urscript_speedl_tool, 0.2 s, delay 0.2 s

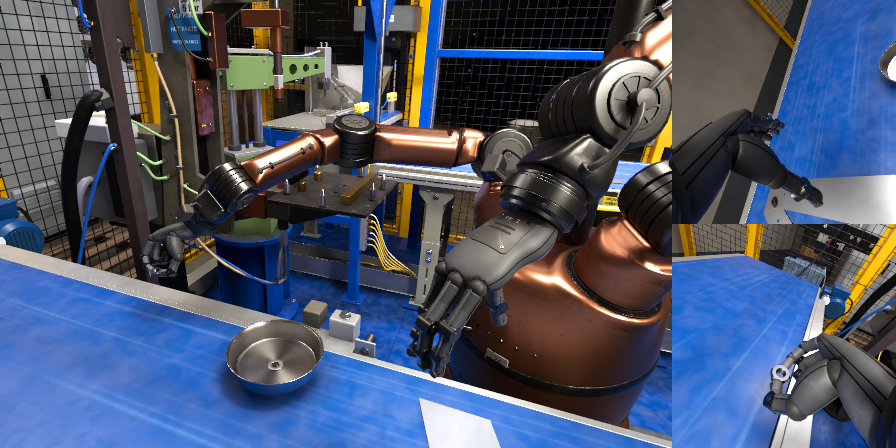R -321 376 644, -22 87 -44, -90 0 44, 9, tips 14 24 91, 15 53 91, 5 37 57, -8 35 50. L 117 225 296, 0 100 0, 86 0 50, 81, tips 13 10 103, 18 -89 104, 3 -89 105, -11 -90 102. Camera 463, 1 38 92, 100 -2 0

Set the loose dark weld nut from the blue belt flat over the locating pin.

speedl(in_tool([-0.171, 0.053, -0.164, -0.11, 0.00, 0.16]), a=5) # right
rq_move(255) # right
set_thumb([0.005, 0.009, -0.002]) # right
set_index([0.005, -0.008, -0.002]) # right
set_middle([0.000, 0.003, -0.005]) # right
set_ring([0.000, 0.000, -0.005]) # right
speedl(in_tool([0.000, 0.000, 0.000, 0.00, 0.00, 0.00]), a=5) # left
rq_move(0) # left
set_thumb([0.000, 0.000, 0.000]) # left
set_index([0.000, 0.000, 0.000]) # left
set_middle([0.000, 0.000, 0.000]) # left
set_ring([0.000, 0.000, 0.000]) # left
